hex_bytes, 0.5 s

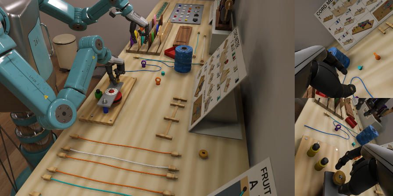R -140 557 901, 0 100 0, 70 0 72, 12, tips 0 28 124, 30 65 125, 7 44 70. L -38 468 1100, 0 100 0, -99 0 12, 17, tips 15 -25 124, 15 -69 126, 7 -44 74. Base. Camera 643, -1 59 81, 100 1 0

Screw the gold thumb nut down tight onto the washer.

800800800800800800FFF89D8718027967727DD800800800800800800800800800D45800800800800800800800800800800800800
